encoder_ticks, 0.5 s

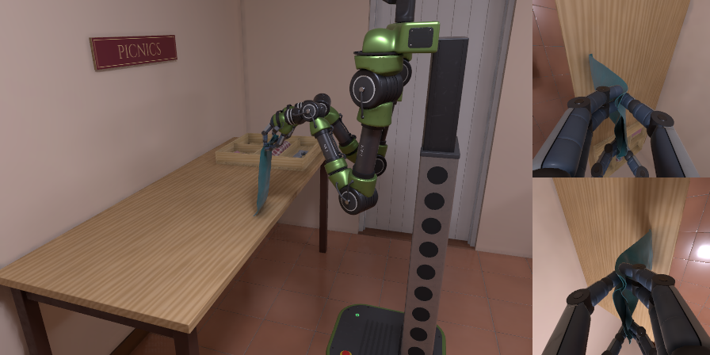R joints -32 4 142 -27 -73 -162, 512 -45 309, 58 9 -81, -81 -4 -58, 0, tips 0 -6 146, 12 5 147, -12 5 148. L joints -29 1 145 -27 -74 -163, 501 78 310, 58 -6 -81, 82 0 58, 0, tips 0 5 147, 12 -6 147, -12 -6 148. Torso joints 638. Base. Camera -78 1477 726, 36 -87 -34, -93 -38 -3
1683,2092,3661,1744,1212,205,0,0,-6,146,12,5,147,-12,5,148,1715,2064,3701,1745,1200,197,0,0,5,147,12,-6,147,-12,-6,148,638,0,0,2048

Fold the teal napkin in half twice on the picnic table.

1694,2173,3671,1773,1095,161,0,0,11,137,12,-6,141,-12,-11,140,1726,2151,3710,1771,1081,149,0,0,-14,137,12,7,141,-12,9,141,638,0,0,2048
